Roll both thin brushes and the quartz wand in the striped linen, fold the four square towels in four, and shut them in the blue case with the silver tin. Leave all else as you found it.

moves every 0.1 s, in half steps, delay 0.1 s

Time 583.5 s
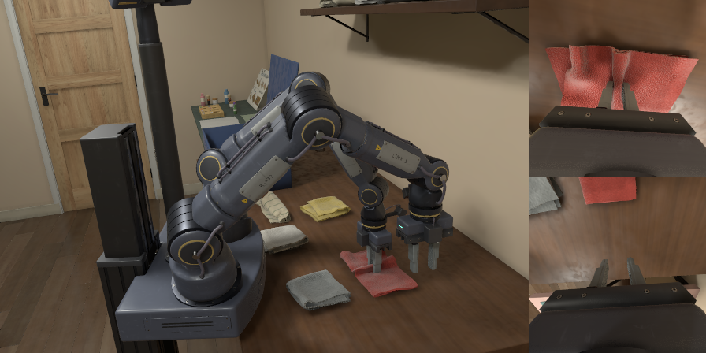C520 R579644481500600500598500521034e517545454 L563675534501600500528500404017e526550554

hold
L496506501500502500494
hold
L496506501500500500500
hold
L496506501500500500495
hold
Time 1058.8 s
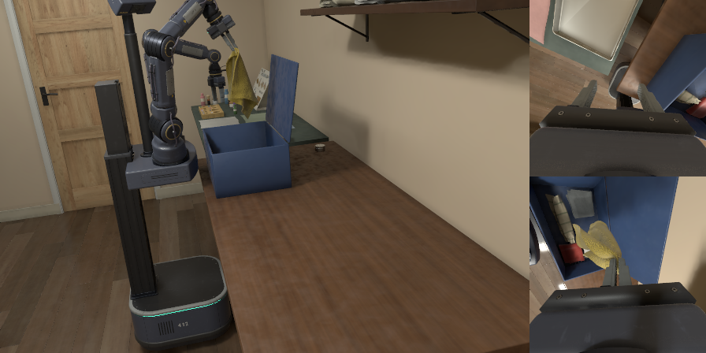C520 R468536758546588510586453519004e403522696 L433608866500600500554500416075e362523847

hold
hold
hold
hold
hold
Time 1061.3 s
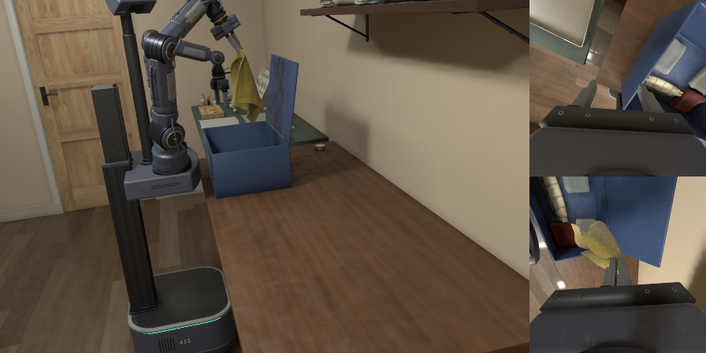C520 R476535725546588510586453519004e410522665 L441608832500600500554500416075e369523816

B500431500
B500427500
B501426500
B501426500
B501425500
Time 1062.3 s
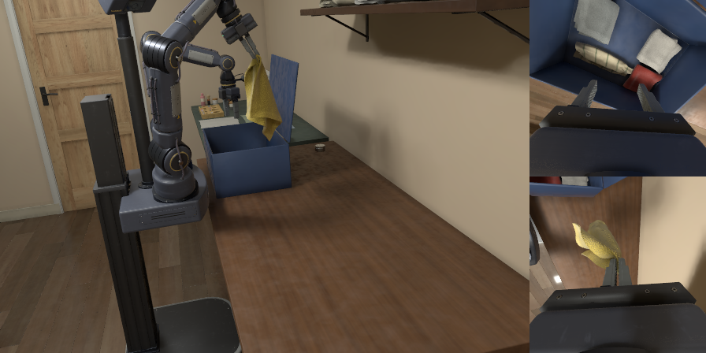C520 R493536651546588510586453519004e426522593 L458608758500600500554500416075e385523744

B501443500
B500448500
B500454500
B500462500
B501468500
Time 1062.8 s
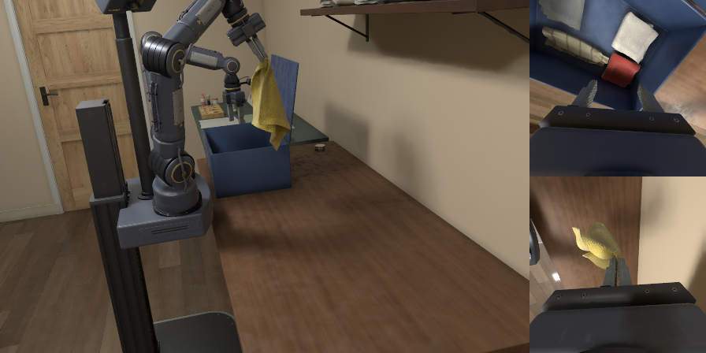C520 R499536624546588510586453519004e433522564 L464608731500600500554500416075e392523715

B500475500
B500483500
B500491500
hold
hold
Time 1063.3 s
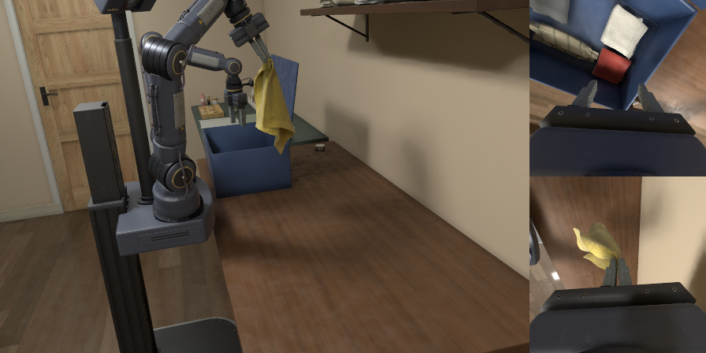C520 R501536615546588510586453519004e436522553 L466608722500600500554500416075e394523704

hold
hold
hold
hold
hold
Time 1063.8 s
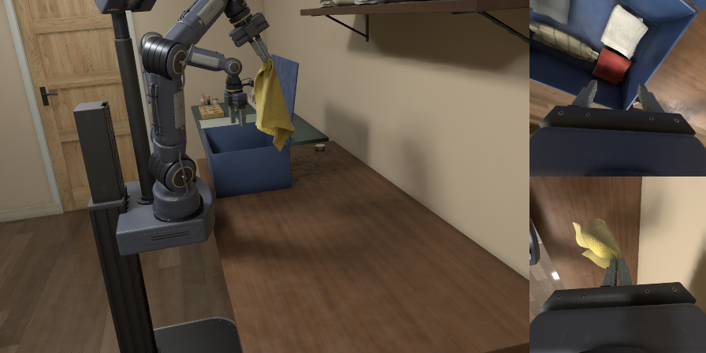C520 R501536615546588510586453519004e436522553 L466608722500600500554500416075e394523704

hold
hold
hold
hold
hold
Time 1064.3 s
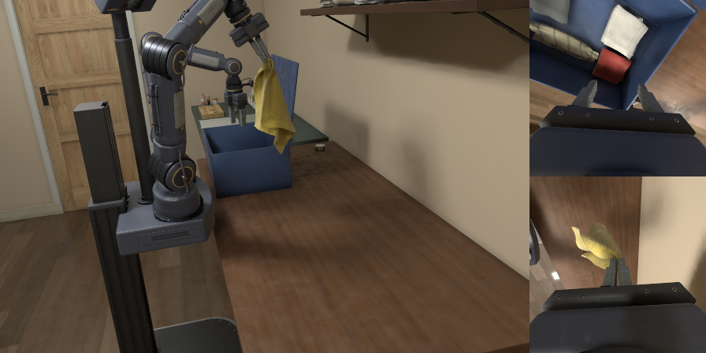C520 R501536615546588510586453519004e436522553 L466608723500600500554500416075e394523704

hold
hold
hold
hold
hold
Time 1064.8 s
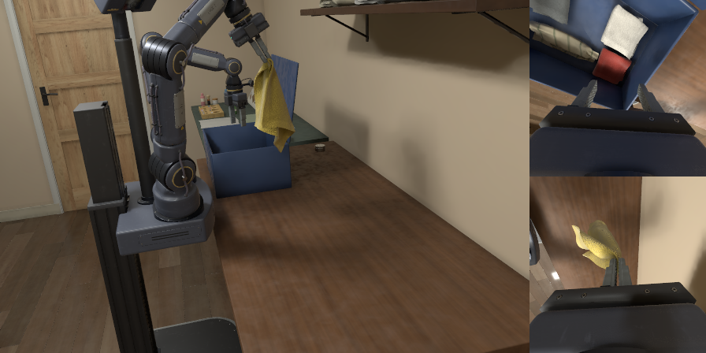C520 R501536615546588510586453519004e436522553 L466608723500600500554500416075e394523704

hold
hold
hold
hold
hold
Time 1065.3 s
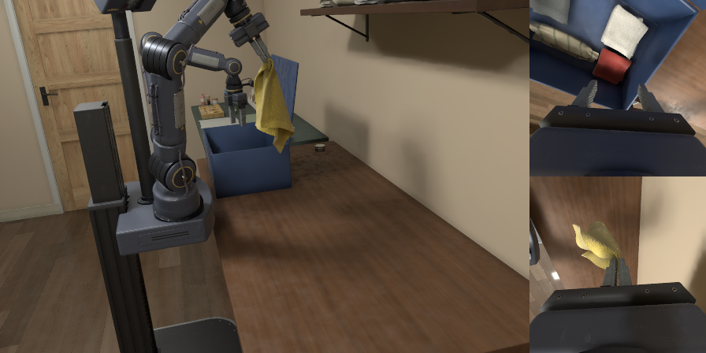C520 R501536615546588510586453519004e436522553 L466608723500600500554500416075e394523704

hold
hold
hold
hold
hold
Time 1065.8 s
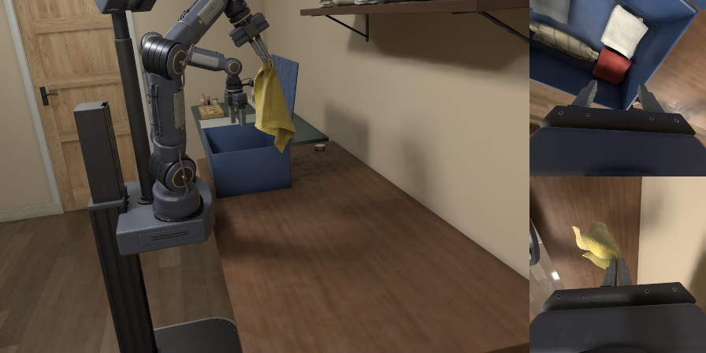C520 R501536615546588510586453519004e436522553 L466608723500600500554500416075e394523704

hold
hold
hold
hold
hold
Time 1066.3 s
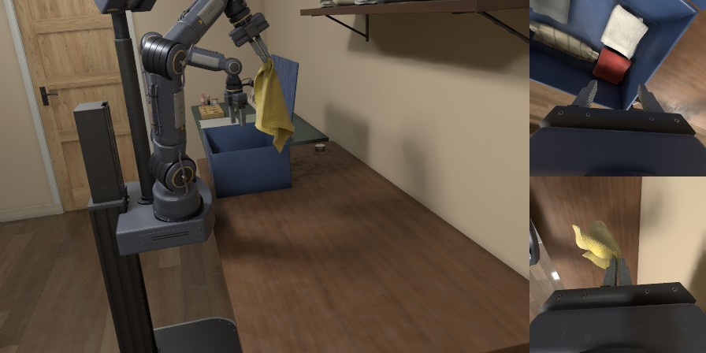C520 R501536615546588510586453519004e436522553 L466608723500600500554500416075e394523704

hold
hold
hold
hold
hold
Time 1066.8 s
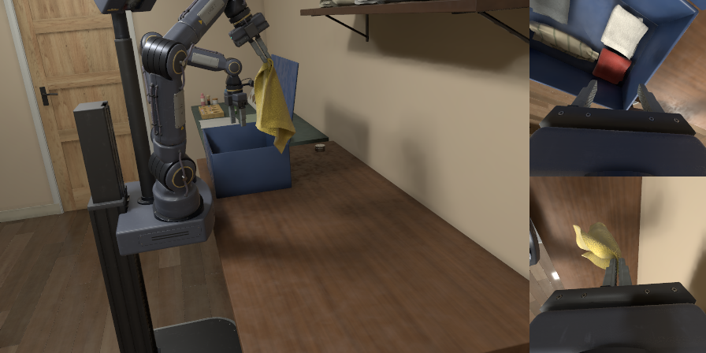C520 R501536615546588510586453519004e436522553 L466608723500600500554500416075e394523704

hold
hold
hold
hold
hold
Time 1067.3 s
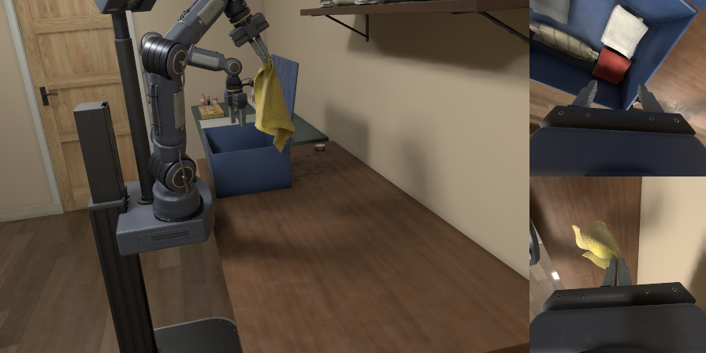C520 R501536615546588510586453519004e436522553 L466608723500600500554500416075e394523704

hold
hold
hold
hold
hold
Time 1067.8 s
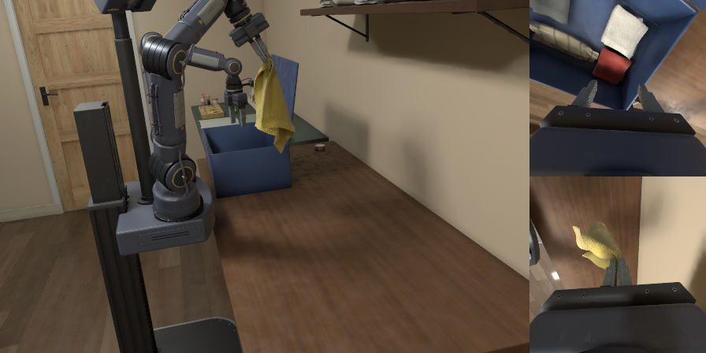C520 R501536615546588510586453519004e436522553 L466608723500600500554500416075e394523704

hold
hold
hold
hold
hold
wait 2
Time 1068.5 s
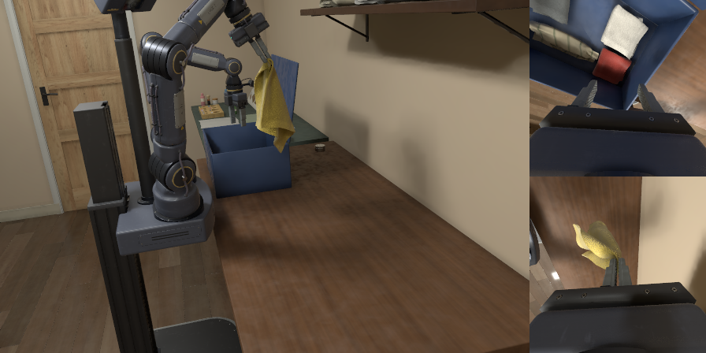C520 R501536615546588510586453519004e436522553 L466608723500600500554500416075e394523704

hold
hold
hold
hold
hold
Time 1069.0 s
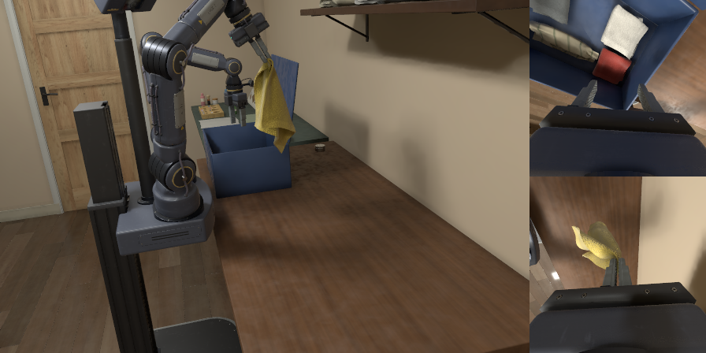C520 R501536615546588510586453519004e436522553 L466608723500600500554500416075e394523704

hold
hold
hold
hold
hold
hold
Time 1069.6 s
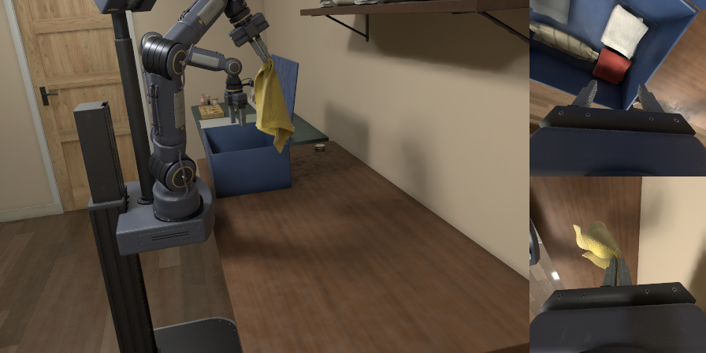C520 R501536615546588510586453519004e436522553 L466608723500600500554500416075e394523704

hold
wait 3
R499502496 L499498490500496500500
R500504492 L503498481498494500503
R501506487 L507498469496490501500
R502508485500500500500 L509498461494486500500
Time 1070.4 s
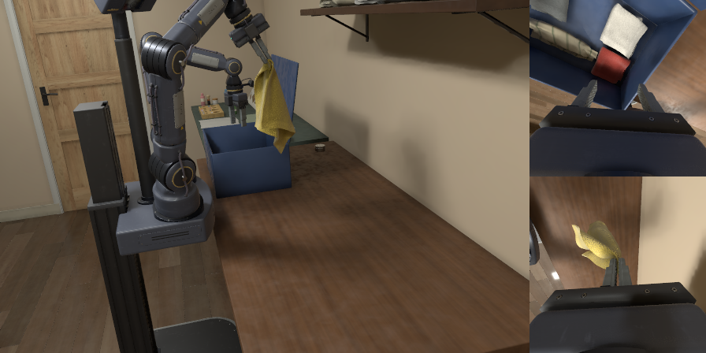C520 R501536615546588510586453519004e435522552 L466608721500600499556499417075e394523704

R504514483 L509496448492482500500
R505516480499500502500 L514496441492478500496
R505516478 L515496436492476502500
R505516478 L515496436490476502492
R505516478 L515496436490478501500
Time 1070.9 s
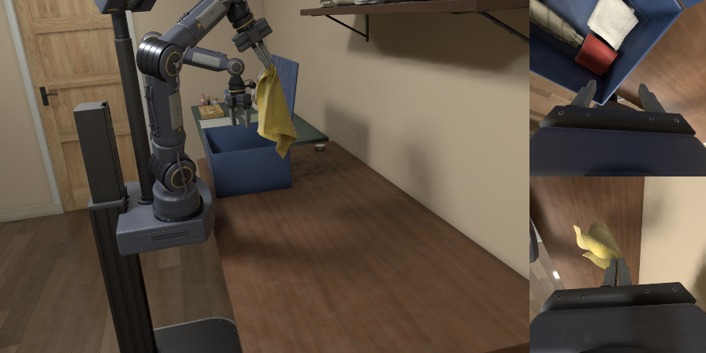C520 R503540610545589510587454519004e432523550 L470607707500600493569495428078e396523704

R505516480500500502500 L513496437490478501500
R505516480 L515496436492476500500
R507516480 L517496436492476500500
R507516478498498500500 L515496436490478501500
R505516478499498502500 L515496436490478501497
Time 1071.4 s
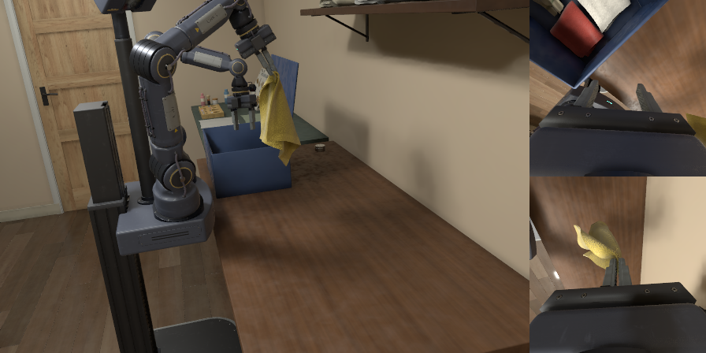C520 R505545605544589510587455519004e429523548 L474607691501599485583491445070e399523703

R505516478 L515496438490476501500
R505516478 L515496438490476501505
R505516480 L515496436488478501500
R505516480499500502500 L515498436488480501500
R505516480 L515500438486482503500
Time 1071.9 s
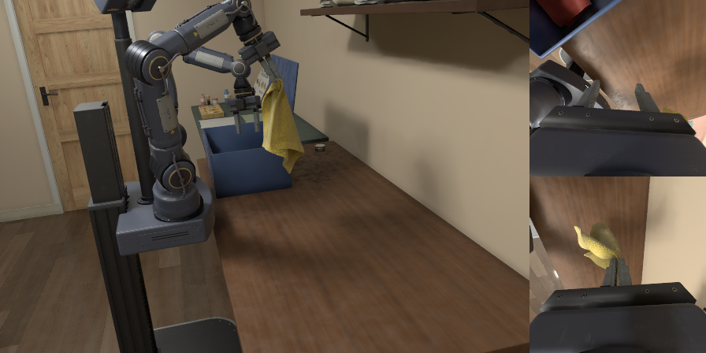C520 R507549599543590510588456520004e426524546 L478606674504597477593488464065e404522702

R505516480 L515504438482482502500
R505516478500500502500 L514506441480484503500
R505516480 L511506446478488503503
R505516480 L512508443478488503500
R505516480 L513508445478488503497
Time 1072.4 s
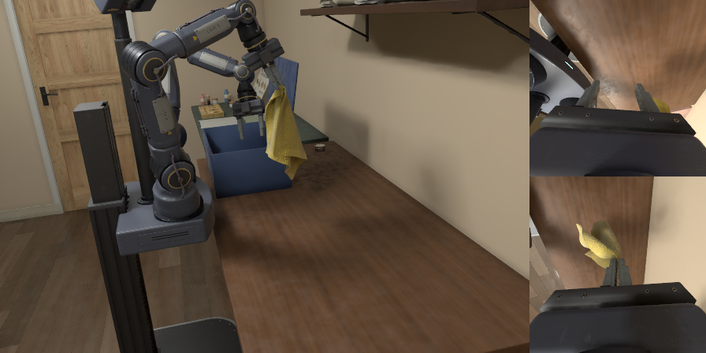C520 R509554594541591509589458520004e424524546 L482607659505593463597487480065e410522700

R505516478499500502500 L513508445478488503500
R505516480 L511508448478488503496
R505516480 L511508448478488503500
R503516481 L513506445476488502500
R503516481500500502500 L513506447478488502500
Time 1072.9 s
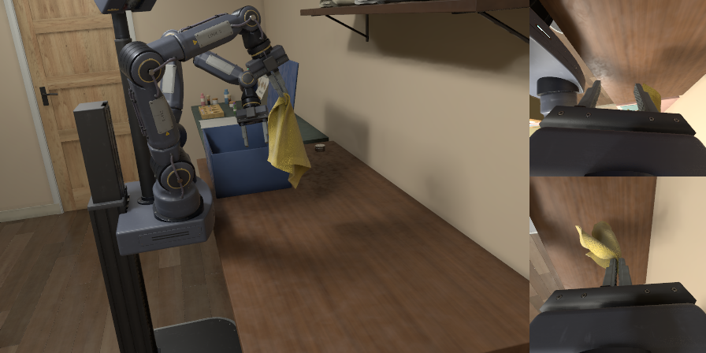C520 R511559589540591509589459520004e422524545 L486610644506584446599488494061e418522698

R505516480 L513506447478488503500
R505516480499498502500 L511506448478488503503
R505516480 L511506448478488503497
R505516480 L513506447478488503500
R505516480 L513506445476488504496
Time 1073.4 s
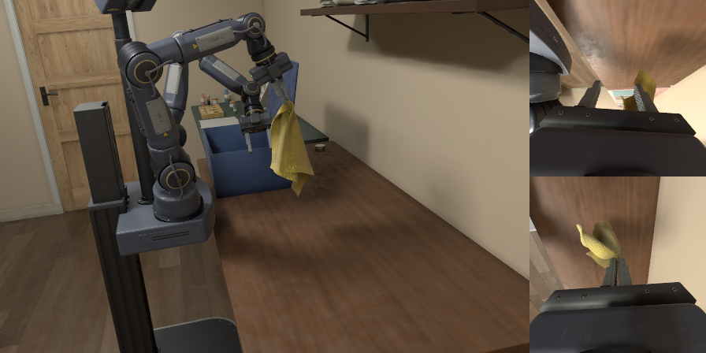C520 R513563584538592509590461520004e421524545 L490612630511572432599492507061e426524697

R505516480500500502500 L513506445476488502500
R503514481499500502500 L512506450478488502500
R504514483 L511504456482490502500
R503510487 L508502465486492502500
R499508490 L506502474488494501500e524510496
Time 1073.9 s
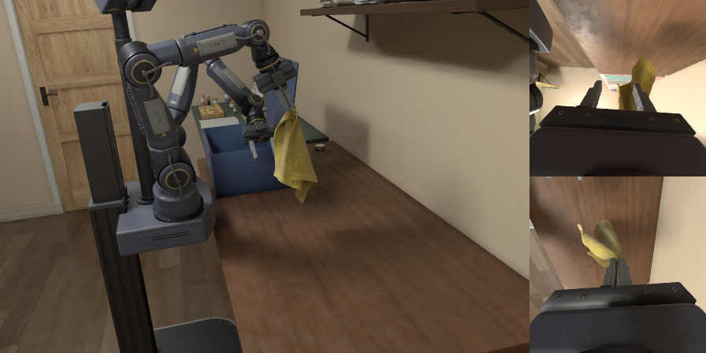C520 R515568578537593508590462520004e421524545 L494614616516558420598498518057e436528697

R499504494500500502500 L504502483490496502500e518508498
R499502496 L501500489
hold
hold
hold
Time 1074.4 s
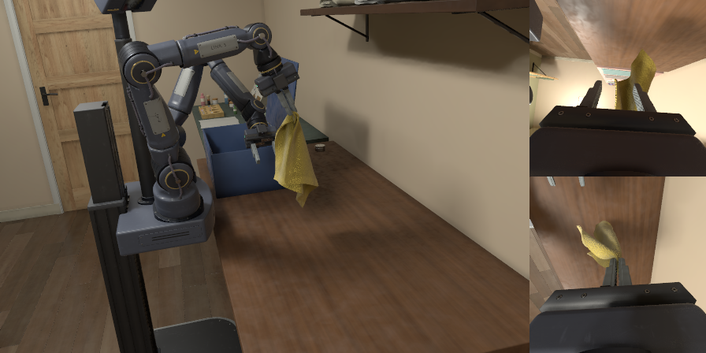C520 R516569576536593508591463520004e421524546 L495614612518553417598501521057e440530697

L496498501
hold
R497498503 L496498501
hold
hold
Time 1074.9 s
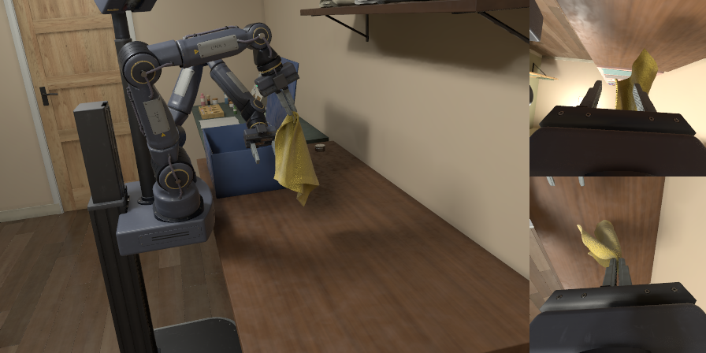C520 R516569577536593508591463520004e421524546 L495614612518553417598500521057e440530697

R496498501
hold
hold
hold
hold
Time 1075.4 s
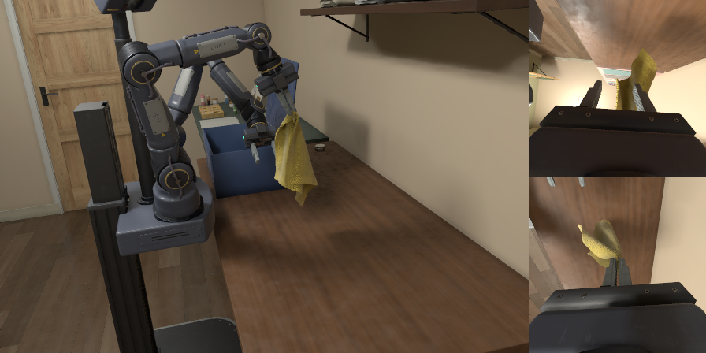C520 R515569577536593508591463520004e421524546 L495614612518553417598500521057e440530697

hold
hold
hold
hold
hold
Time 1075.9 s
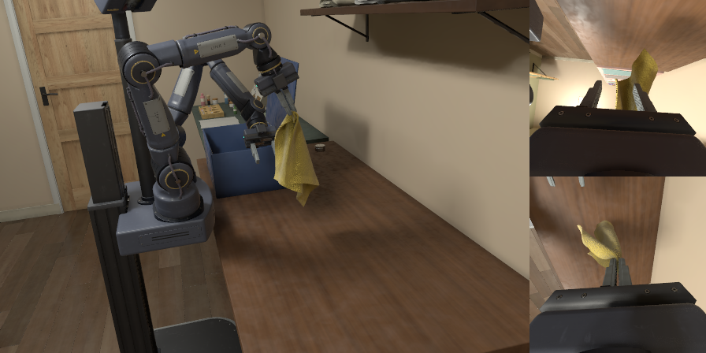C520 R515569577536593508591463520004e421524545 L495614612518553417598500521057e440530697

L499498496498500499503
L499500490493500498500
L501502481491498498500
L502502477489498497496
L503502470484500496500
L506504466483500496492
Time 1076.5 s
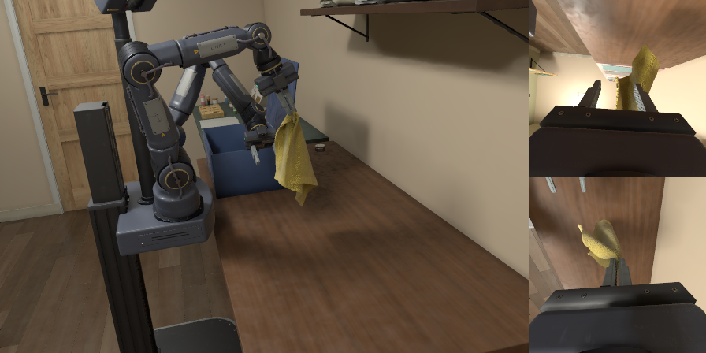C520 R515569577536593508591463520004e421524545 L496614608519548414598500522060e444532698

L507504461480500495500
L506504459480500495500
L507506455483498496497
L508508450484498496493
L507510447489500497500
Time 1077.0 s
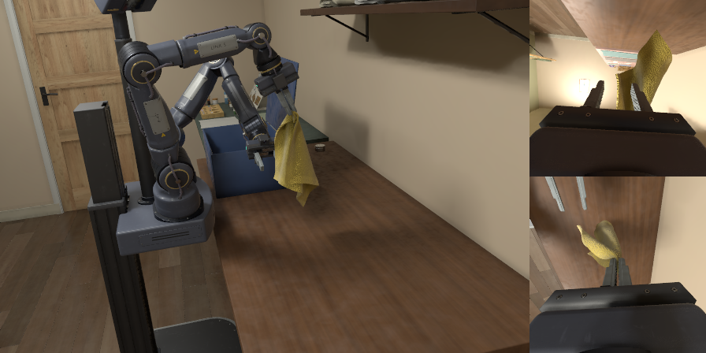C520 R515569577536593508591463520004e421524545 L498616598521533408598500522049e456542699

L508512449493500498497
L509510454
L505508464
L503506472
L501504481
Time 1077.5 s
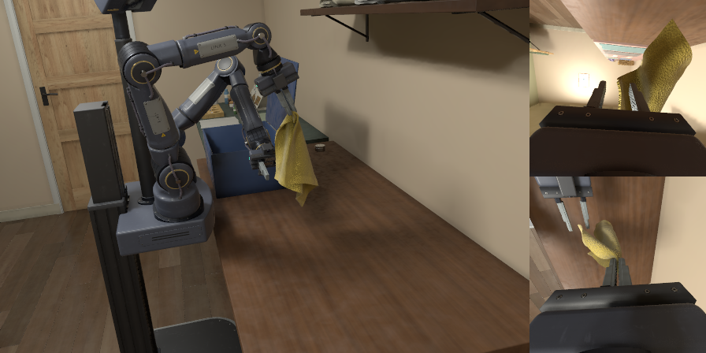C520 R515569577536593508591463520004e421524545 L500619585521527406597500522042e466548692

L502502491
L498500499500500500503
hold
hold
L499498502500500500495
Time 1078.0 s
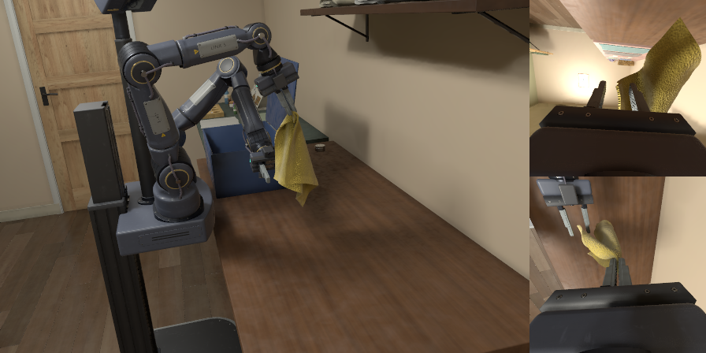C520 R515569577536593508591463520004e421524545 L501620582521527406597500522045e467549690

hold
hold
hold
hold
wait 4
L498500500500500498492
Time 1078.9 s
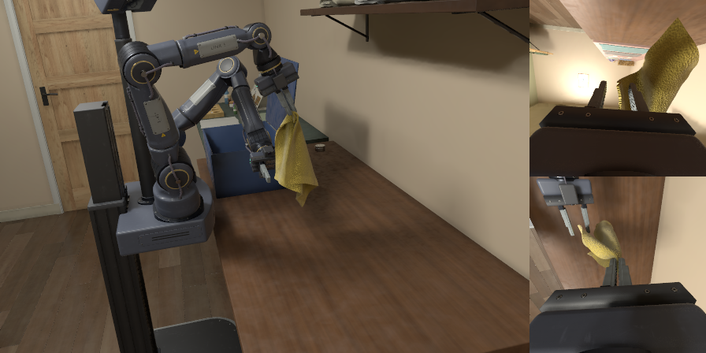C520 R515569577536593508591463520004e421524545 L501620582521527406597500522040e467549690

hold
L498500500500500500500
hold
L499498502500500500492
hold
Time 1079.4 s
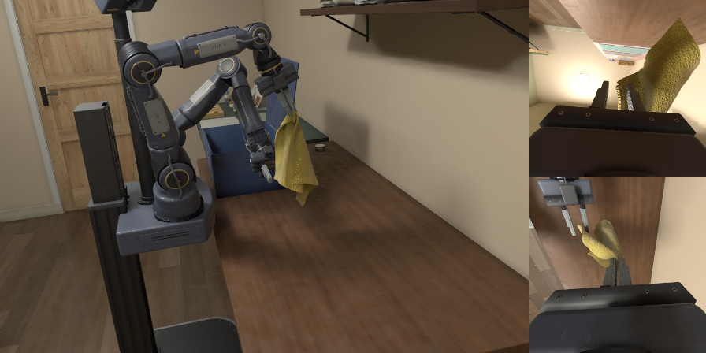C520 R515569577536593508591463520004e421524545 L501620582522527406597500522025e467550690

hold
hold
L496500501500500500492
hold
L498500500500500500494
hold
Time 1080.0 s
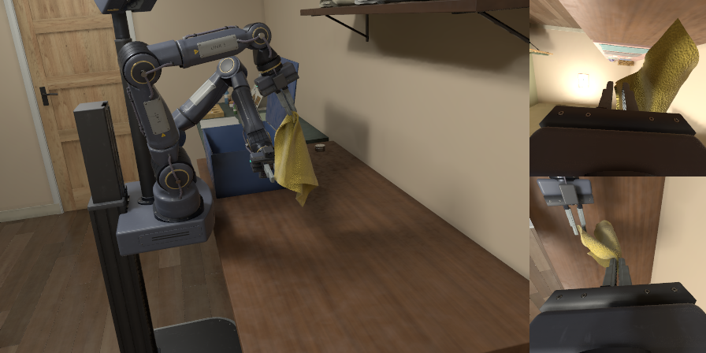C520 R515569577536593508591463520004e421524545 L501620582522527406597500522016e467550690

hold
hold
L496498501500500500496
hold
L496500501500500500497
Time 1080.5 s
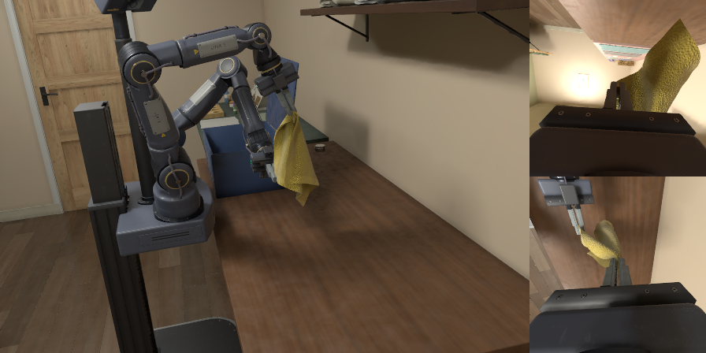C520 R515569577536593508591463520004e421524545 L501620582522527406597500522004e467550690

hold
hold
L499498502
hold
hold
L498498500
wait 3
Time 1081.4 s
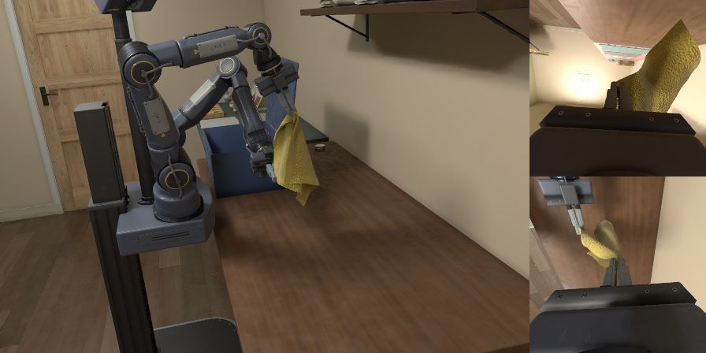C520 R515569577536593508591463520004e421524545 L501620582522528406597500522003e467550690

hold
hold
R495500503 L494498510502500500500
R493500506499500502500 L492496518506500500500
R492502510 L491496529511500501500
R491504513497500505500 L489494536514502505500
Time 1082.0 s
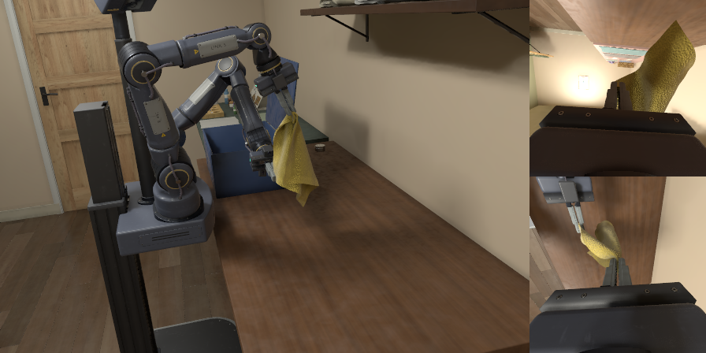C520 R515570577535593508591464520004e421524546 L500620585521530407597500522003e466548691

R487508514498500507500 L483494546518502506500
R486510516498500509500 L480492552522502505500
R484512518498500509500 L481492556524500504500
R484514518498500509500 L481492556524500506500
R484514517498500509500 L483490556524500506500
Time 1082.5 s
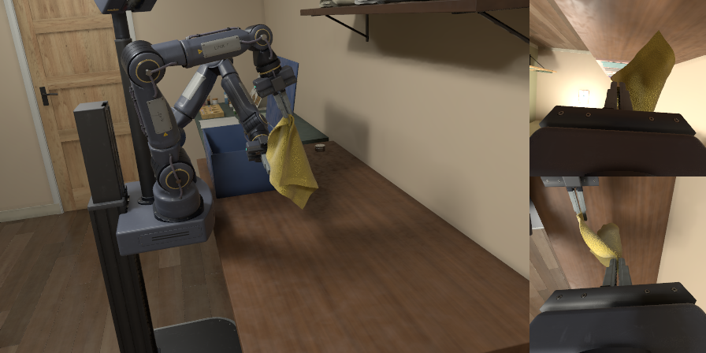C520 R512572581530595506593470521004e423524546 L497618598519547414598500521003e455539695

R485514514498500509500 L483490554522500507500
R487514514498500507500 L485490553522500505500
R487516516498500507500 L485490553524500504500
R487516516498500507500 L486488551524500506500
R486516516498500507500 L486488549524500506500
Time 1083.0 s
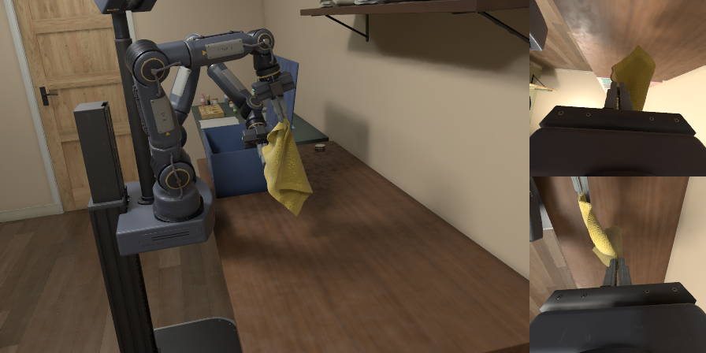C520 R509577585523597504595477521004e426524547 L493616612517565426598499521003e438527692

R487516514498500509500 L486486549522500507500
R487516514500500508500 L487486547522500507500
R487516514500500506500 L490484548524500506500
R487516514498498507500 L489484546524500504500
R486516512498500507500 L489484544524500504500
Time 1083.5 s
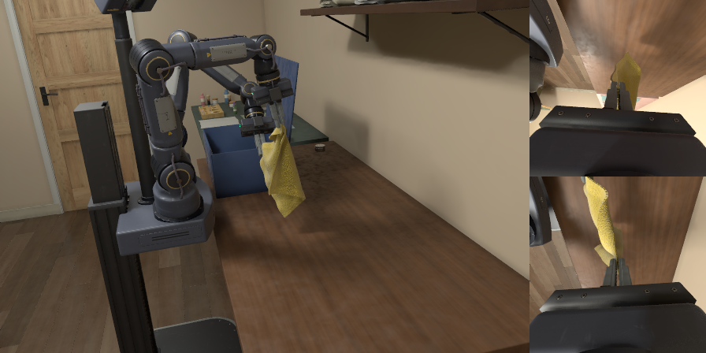C520 R506581588517599503596483521004e428523548 L491612625513580441598500522003e426522689

R489518513500500506500 L489484544524500506500
R489518513500500506500 L490484544522500507500
R486516512498500507500 L490482542522500505500
R486516512498500507500 L492480541524500504500
R486518512500500506500 L491478539524500506500
